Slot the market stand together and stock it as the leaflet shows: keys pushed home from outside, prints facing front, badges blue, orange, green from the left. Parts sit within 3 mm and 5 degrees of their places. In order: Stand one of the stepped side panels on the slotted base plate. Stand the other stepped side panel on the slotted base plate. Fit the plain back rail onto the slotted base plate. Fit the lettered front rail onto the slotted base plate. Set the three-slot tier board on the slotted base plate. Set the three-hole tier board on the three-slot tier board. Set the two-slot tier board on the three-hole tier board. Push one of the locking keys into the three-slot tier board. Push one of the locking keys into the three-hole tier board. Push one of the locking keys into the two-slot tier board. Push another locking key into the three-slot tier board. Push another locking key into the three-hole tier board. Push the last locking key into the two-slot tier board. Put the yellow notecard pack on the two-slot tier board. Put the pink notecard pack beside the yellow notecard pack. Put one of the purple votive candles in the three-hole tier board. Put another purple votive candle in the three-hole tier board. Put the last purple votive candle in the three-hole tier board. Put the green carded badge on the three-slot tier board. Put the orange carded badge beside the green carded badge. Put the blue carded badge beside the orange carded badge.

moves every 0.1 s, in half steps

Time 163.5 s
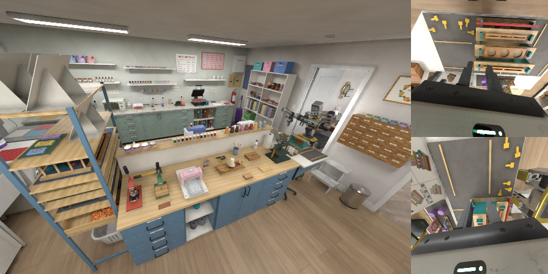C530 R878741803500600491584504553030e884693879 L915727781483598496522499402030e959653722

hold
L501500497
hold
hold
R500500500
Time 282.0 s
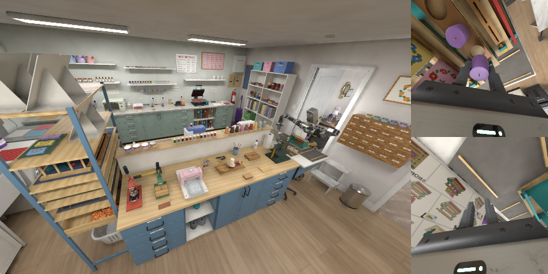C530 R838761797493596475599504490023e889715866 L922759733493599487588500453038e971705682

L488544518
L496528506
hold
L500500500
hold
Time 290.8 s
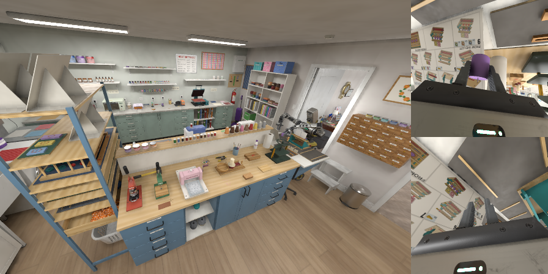C530 R838761797493596475599504490023e889715866 L837759755433574503495499400038e932698716

L581456560502438499500e519456553
L592466555502438499500e518464551
L601474551502440499500e523458566
L610480552502442499500e530458578
L612484551502442499500e533464584
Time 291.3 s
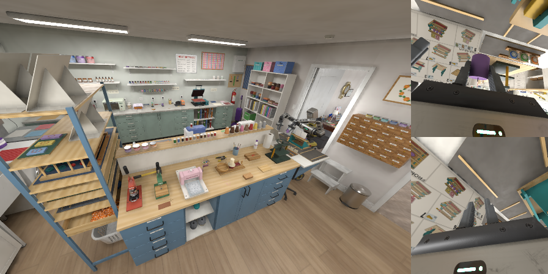C530 R838761797493596475599504490023e889715866 L864751769441574467549500413038e939685734

L614486550501442497500e531472585
L616486549501442497500e522484574
L618492540501444497500e508496547
L619502522503446497500e498502521
L606522482503460497500e503496488
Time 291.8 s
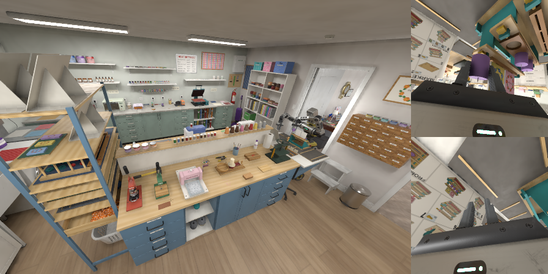C530 R838761797493596474599504490023e889715866 L895749778464574443585501447038e945681749

L586542442501478497500
L565552425501490497500
L549554428
L528552455
L512546482
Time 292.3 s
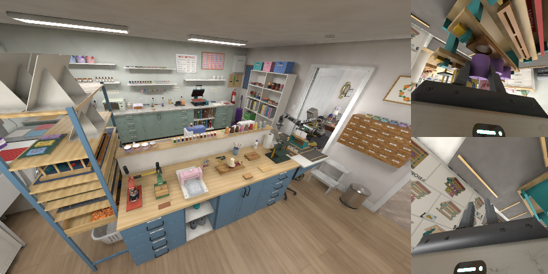C530 R838761797493596475599504490023e889715866 L908763762468574441588500453038e947679739

L503528497
hold
hold
hold
L500502500
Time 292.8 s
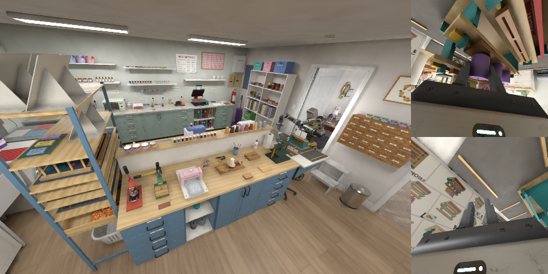C530 R838761797493596474599504490023e889715866 L908765761468574441588500453038e946680740

L499504498
L501506497
L500508500
L500508500
L500508500
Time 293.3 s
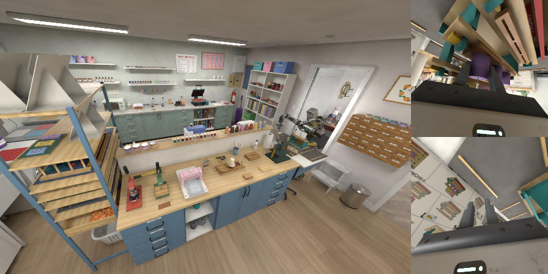C530 R838761797493596474599504490023e889715866 L908767761469574441588500453038e945681741

L500506500
hold
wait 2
L500502500
L500504500
L500504500
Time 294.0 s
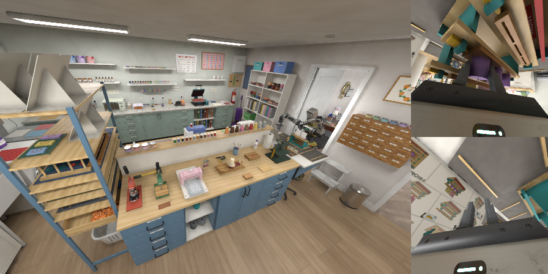C530 R838761797493596474599504490023e889715866 L908768761469574441588500453038e944681741

L500502500499500498510
L500502500499500498509
hold
hold
L502496504
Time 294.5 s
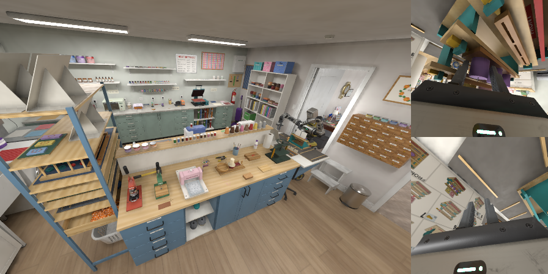C530 R838761797493596474599504490023e889715866 L908768761469574441588499453047e944681741

L510478517
L515460533
L502450545500508496500
L482446554500520489500
L454448560498532481500
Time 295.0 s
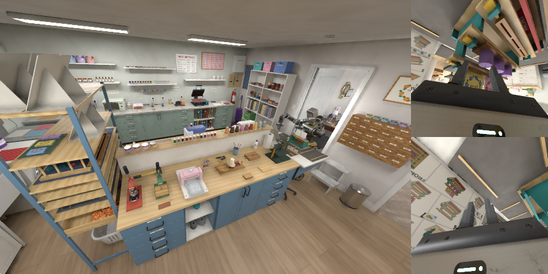C530 R838761797493596475599504490023e889715866 L907756772467576444583494444047e946680743

L433452560497542473477
L421462544498550470500
L419474519500554470500
L419494481499554468500
L421512450497552469500
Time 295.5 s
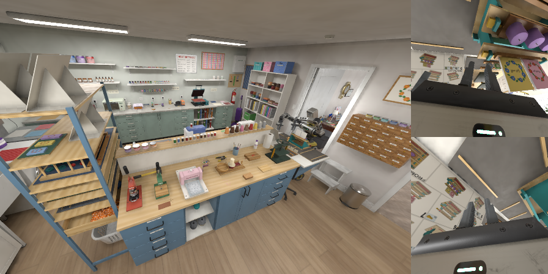C530 R838761797493596474599505490023e889715866 L886750777468585458544474414024e935687738

L423524429498552470500
L428530421498552470500
L428532416498552470500
L428532416498550470500e484546444
L430530415498550470500
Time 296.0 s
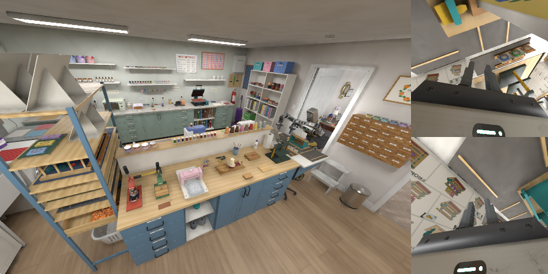C530 R838761797493596474599505490023e889715866 L866758755477593470491467406024e928700720

L433530414498552470500
L442530408498552470500
L453532403498554470500
L467532396498554470500
L480532391497552469500
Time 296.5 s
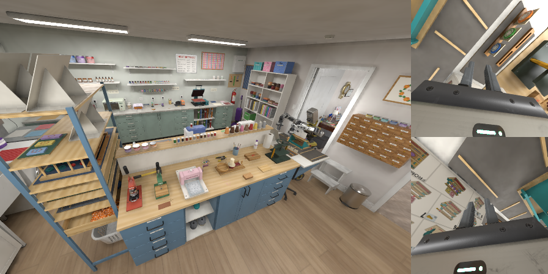C530 R838761797493596474599505490023e889715866 L853767728492597477440477424024e923714712

L492530388497552469500
L503530387498552470500
L506532395499548472500
L506534405498542477500
L506536438498526486500
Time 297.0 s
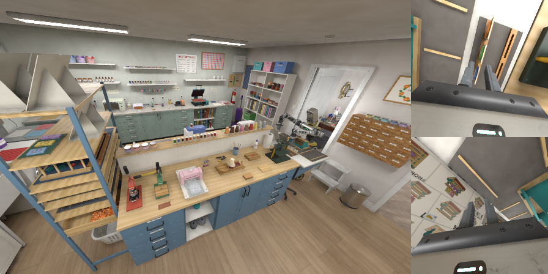C530 R838761797493596474599504490023e889715866 L853776700507597476410495457024e922723707

L504538470498510495500
L500524491
L499508498
hold
hold
L501514497
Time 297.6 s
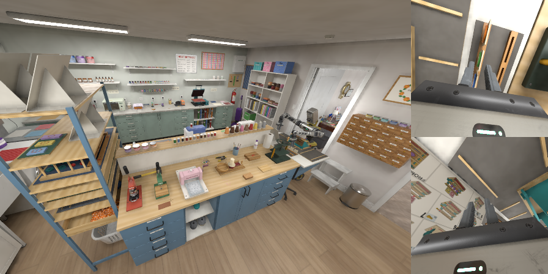C530 R838761797493596474599504490023e889715866 L854780698507596475409496459024e922726706

L501528493501502502500
L502536490
L502536490
L503532492
L501526493
